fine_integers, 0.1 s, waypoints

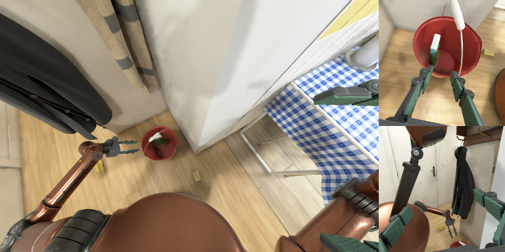R 452 -119 1103, -16 98 -7, 96 17 24, 138. L 486 436 360, 36 -44 -82, -78 -63 0, 46. Head 15 69. Camera 407 15 1239, 35 10 -93, 26 -96 0
45235,-11939,110317,-9901,-14988,-12294,13800,48568,43643,35981,25032,-11930,7899,4576,2655,12000

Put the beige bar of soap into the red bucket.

45265,-12004,110370,-9941,-14980,-12332,13798,44052,43552,34245,25036,-12037,7854,4576,2655,12000
